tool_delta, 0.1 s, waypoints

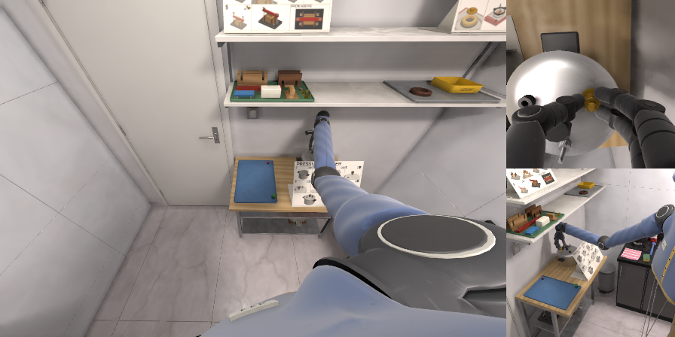R 437 775 986, 0 100 1, 17 -1 99, 13, tips 0 -20 177, 15 14 176, -15 18 177. Base. Head -26 44. Camera 951, 0 70 71, 100 0 0

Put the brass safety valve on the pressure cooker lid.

R501500502500500522487t500507497i500499500m500495498 B500500500 E505500
